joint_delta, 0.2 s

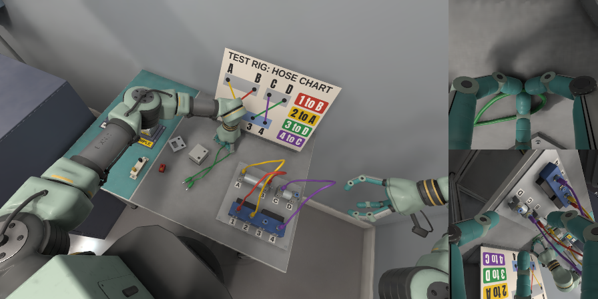R joints 94 19 -100 19 -106 137 8, 611 -240 210, -28 44 -85, -47 71 52, 65, tips 0 -41 147, 35 20 146, -34 20 146. L joints 79 28 -97 67 -121 89 15, 598 216 0, 0 0 -100, 100 2 0, 6, tips 0 11 133, 9 -5 134, -10 -5 133. Torso joints 383. Base. Camera 223 -6 765, 41 25 -88, 65 -76 9

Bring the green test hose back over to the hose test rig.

R500497497493499503494499i500499500m500500500 L499499500498500499499494t500495500i496503500m505503499 B500500500
